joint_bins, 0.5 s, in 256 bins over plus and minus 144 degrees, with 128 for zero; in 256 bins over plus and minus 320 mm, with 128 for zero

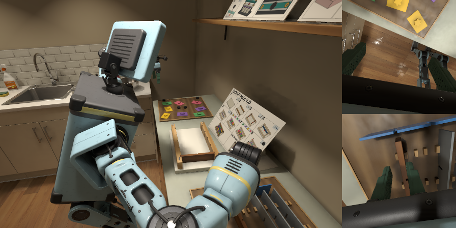R joints 130 77 -104 110 -87 89 -49, 436 -431 96, 0 1 -100, 99 -15 0, 26. L joints 20 118 19 105 121 -94 22, 396 446 281, 0 0 -100, 0 -100 0, 110. Torso joints 416. Base. Camera 117 -729 674, 26 83 -49, 94 -33 -4

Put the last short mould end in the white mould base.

127 129 128 126 128 127 128 60 128 128 128 128 128 128 128 255 128 128 128 128
